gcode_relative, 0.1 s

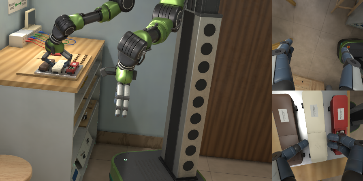R 559 -80 837, -25 -24 -94, -92 35 15, 45, tips 0 -31 128, 12 31 130, -12 31 130. L 440 591 897, 10 7 -99, -16 -98 -9, 126, tips 0 75 145, 12 -74 147, -12 -74 147. Base. Camera 817 1838 1413, -31 -89 -33, -95 30 10

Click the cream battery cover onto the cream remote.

T1 G91 G1 X1.5 Y1.0 Z0.9 A0.8 B-1.6 C0.5 S47.4
